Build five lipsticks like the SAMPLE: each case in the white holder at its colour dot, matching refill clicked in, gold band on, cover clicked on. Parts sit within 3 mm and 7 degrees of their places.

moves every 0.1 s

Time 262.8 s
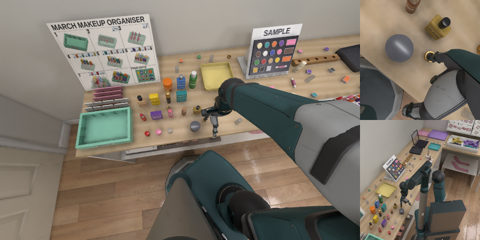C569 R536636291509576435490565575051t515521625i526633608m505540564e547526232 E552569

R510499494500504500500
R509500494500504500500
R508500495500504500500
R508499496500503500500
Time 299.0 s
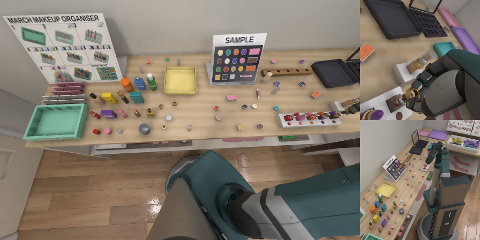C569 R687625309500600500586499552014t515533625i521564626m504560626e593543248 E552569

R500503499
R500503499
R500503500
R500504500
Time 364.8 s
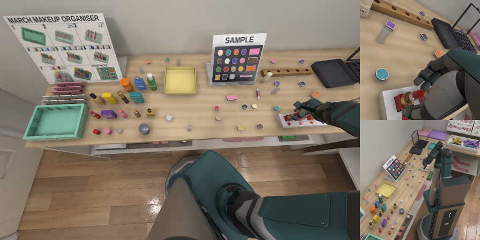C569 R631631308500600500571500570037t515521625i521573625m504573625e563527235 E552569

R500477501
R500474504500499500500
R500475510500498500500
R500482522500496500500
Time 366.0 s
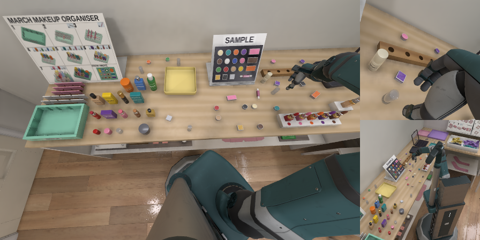C569 R629624345500600499556501583037t515521625i521573625m504573625e570534251 E552569

R496524517501498500500
R498525508
R499525503
R499522500
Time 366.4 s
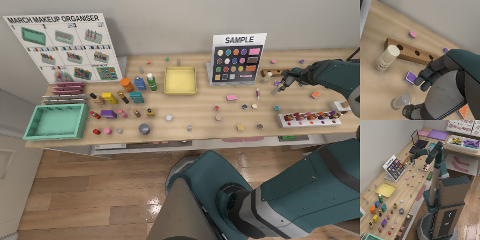C569 R628634348500600500555500584037t515521625i521573625m504573625e573537258 E552569

R499518500
R499514499
R499512499
R499508500
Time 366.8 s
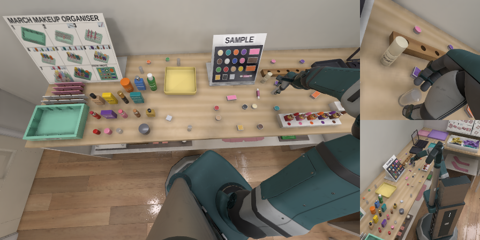C569 R627640348500600500555500584037t515521625i521573625m504573625e574539260 E552569

R500504500
R500502500
hold
R500500500
hold
Rt501506500i500496500m500496500
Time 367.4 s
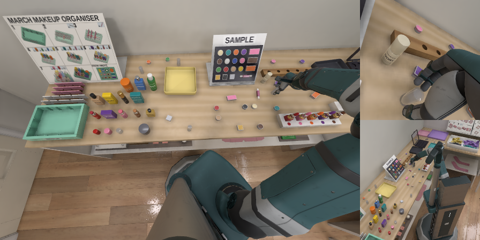C569 R627641348500600500555500584037t515521625i521573625m504573625e575539260 E552569

hold
Rt500506500i500496500m500496500
Rt500505500i500496500m500496500
Rt500505500i500496500m500496500
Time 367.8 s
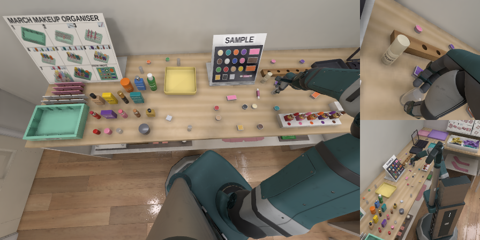C569 R627641348500600500555500584026t515527625i521568625m504568625e575539260 E552569

Rt500505500i500496500m500496500
Rt500504500i500496500m500496500
Rt500505500i500495500m500496500
Rt500500499i501500500m500496500
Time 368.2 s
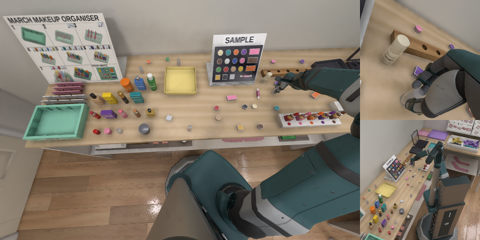C569 R627641348500600500555500584017t515532625i521564626m504563625e575539260 E552569

Rt500502499i500499500m501500500
Rt501510497i500494498m500498499
Rt502519494i499489496m500496498
Rm500495498
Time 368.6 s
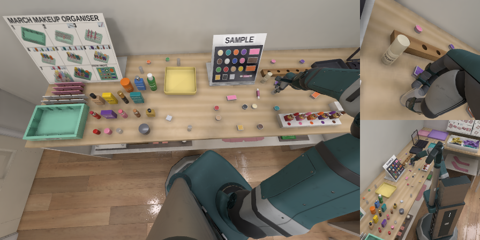C569 R627641348500600500555500584015t515533624i521563625m504563625e575539260 E552569

Ri499490497
Rt501516495i499489497m501494498
hold
Rt501517494
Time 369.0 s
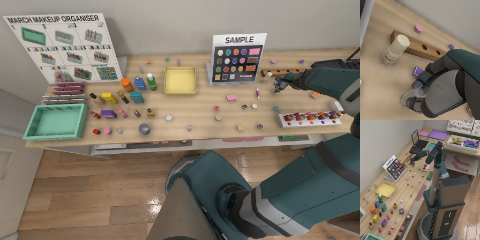C569 R627641348500600500555500584014t515534624i521563625m504563625e575539260 E552569

Ri500488496
R500498500t502518494m500494497
R500496500m500493497
R500491499t502519493i499488496
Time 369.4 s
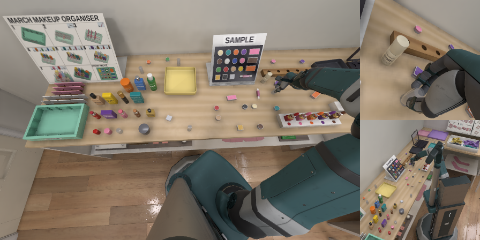C569 R627640348500600500555500584014t515534624i522563625m504563625e574539260 E552569

R500487499i499487496
R499483500
R499480501
R499477500
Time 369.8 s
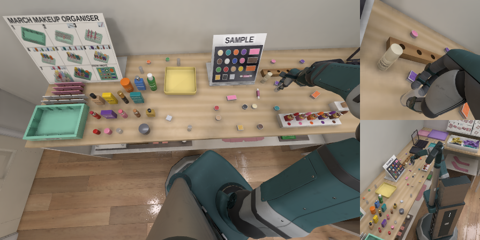C569 R627633348500600500555500584014t515534624i522563625m504563625e573537258 E552569

R500474500
R502471499
R505469496500501500500
R512470489500503500500
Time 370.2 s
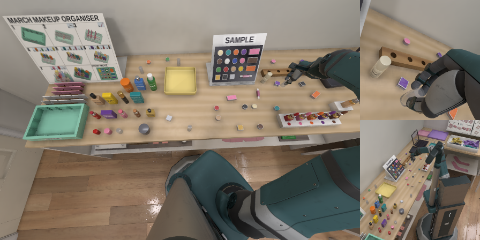C569 R628622347500600500555500583014t515534624i522563625m504563625e570535253 E552569

R521473482500505500500
R529484476500507500500
R534494472501508499500
R536499469501509499500
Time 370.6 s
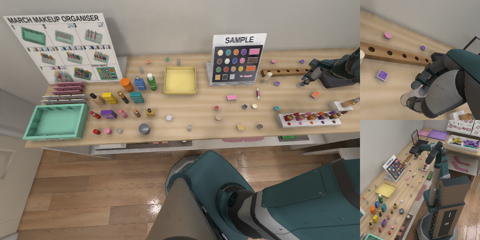C569 R639614339501600501563499578014t515534624i522563625m504563625e571533248 E552569

R536498468501509499500t503521492i498486495m500493497
R537498467500509499500t503522492m500492497
R538499467500509499500
R537499469500508499500
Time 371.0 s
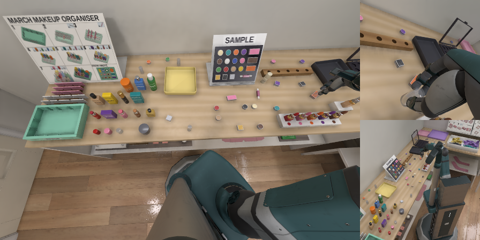C569 R653614326502600502572498569013t515534624i521563625m503562625e574532245 E552569

R533498471500507498500
R529499474500507498500
R526501477501506499500
R523502480500505499500
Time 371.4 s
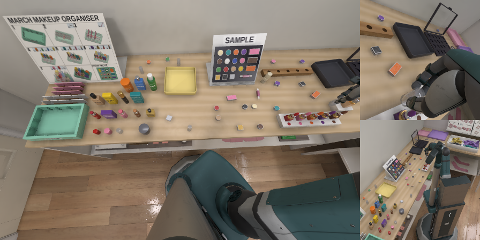C569 R666613315504600502579496561013t515534624i521563625m503562625e577533243 E552569

R520501483500505499500
R515504486
R510508490500503500500
R505510493
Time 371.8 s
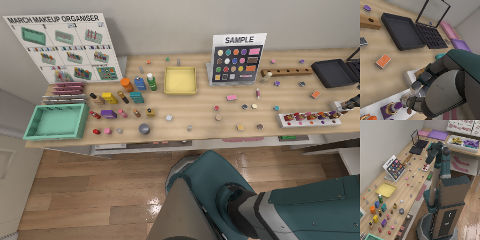C569 R672615310504600502582495557013t515534624i521563625m503562625e580534242 E552569

R501509496
R499507499
R500504500
R500502500
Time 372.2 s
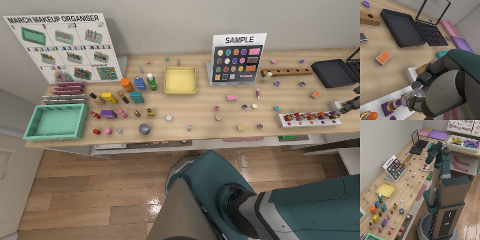C569 R672618309504600502582495557013t515534624i521563625m503562625e580534242 E552569

hold
hold
hold
R500500501
R500501502t502521492i500485495
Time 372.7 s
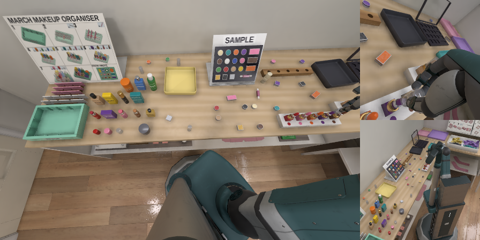C569 R672618309504600502582495557013t515534624i521563625m503562625e580534242 E552569

hold
R500501501
R500501501
R500502501
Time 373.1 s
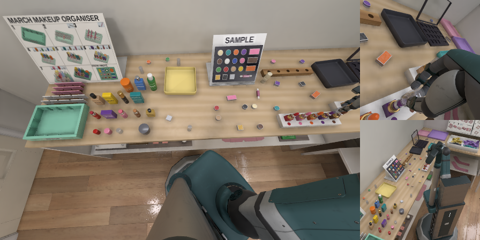C569 R672619310504600502582495557013t515534624i522562625m503562625e581534243 E552569

R500502501
R500503500
R500503500500500499500
R501504500
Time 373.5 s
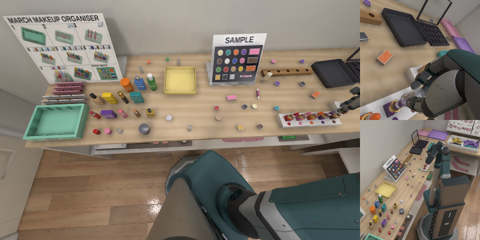C569 R672620310505600503582495557013t515534624i522562625m503562625e581535243 E552569

R500504500
R500504500500500500500
R499503500
R500502500
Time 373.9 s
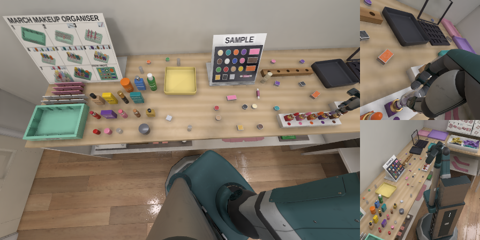C569 R672622310505600503582495557013t515534624i522562625m503562625e582535243 E552569

R500502500
R500503500
hold
hold
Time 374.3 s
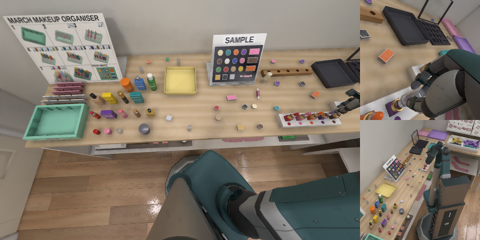C569 R672623310505600503582495557013t515534624i522562625m503562625e582535243 E552569

hold
R500501499
hold
R499502499
R499503499
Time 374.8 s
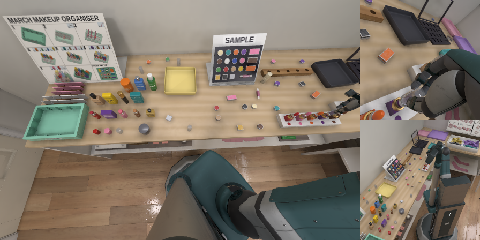C569 R672623309505600503582495557013t515534624i522562625m503562625e582535243 E552569

R499503500
R500503501
R500503501
R500504500
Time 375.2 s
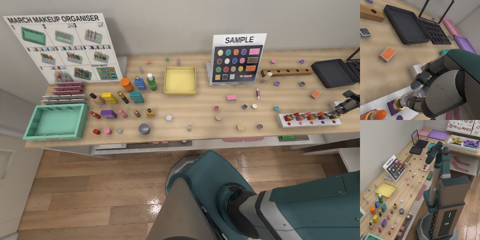C569 R672625310505600503582495557013t515534624i522562625m503562625e582535244 E552569

R500505499
R500505499
R500504500
R500503500
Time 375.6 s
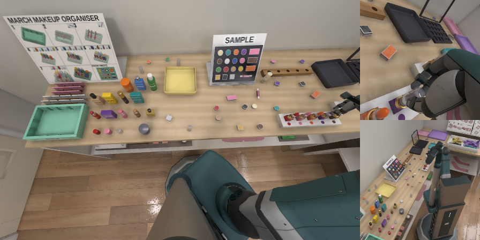C569 R672627309505600503582495557013t515534624i522562625m503562625e583536244 E552569

R500503500
R500503500
R500504500
R500504500
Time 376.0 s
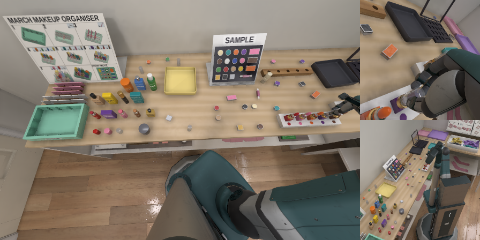C569 R672628310505600503582495557013t515534624i522562625m503562625e583536244 E552569

R500503500
R500504500
R501504500
R501504499
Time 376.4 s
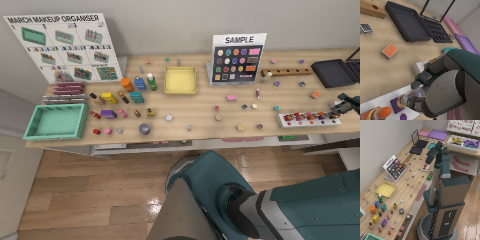C569 R672628310505600503582494557013t515534624i522562625m503562625e584536245 E552569

R500500500t503520492i498485494m502492496
hold
hold
hold
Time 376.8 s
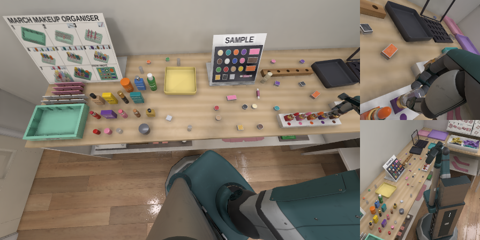C569 R672628310505600503582495557013t515533624i522561625m505562624e584536245 E552569

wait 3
R500500500
R500499500
hold
R500498500
R500497499
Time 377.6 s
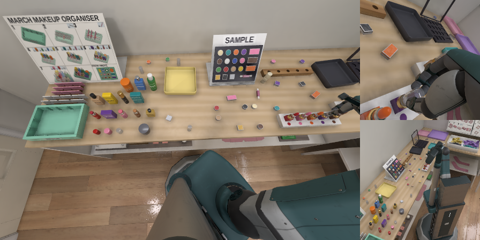C569 R672628310505600503582495557013t515533624i522561625m505562624e583536244 E552569

Rt504522492i499486495m500493497
hold
hold
hold
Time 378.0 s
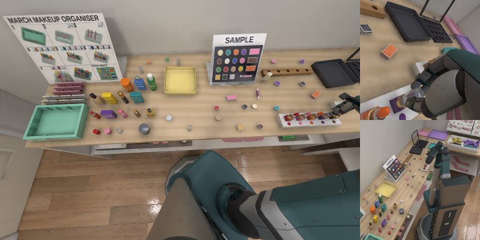C569 R672628309505600503582495557013t516533624i522562625m505562624e583536244 E552569

hold
R500500500
R500501500
R500502500
R500502500
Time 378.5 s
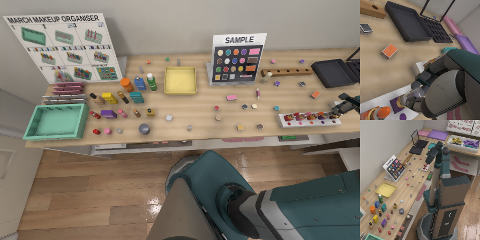C569 R672628309505600503582495557013t516533624i522562625m505562624e583536244 E552569

R500502500
R500502500
R500503500
hold
R500500500
hold
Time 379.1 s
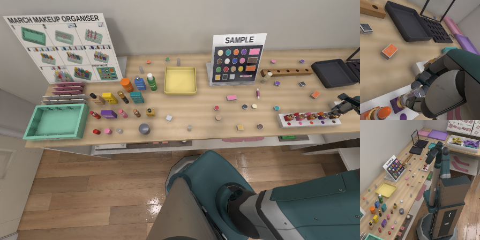C569 R672628310505600503582495557013t516533624i522562625m505562624e584536245 E552569

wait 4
Rt502519494i498488496m500494498
Rt501508498i499495498m500497499
Rt500499500i500501500m500501500
Rt500497500i501503500m500503500
Rt500496500i501504500m500505500
Rt500490500i500509500m500510500
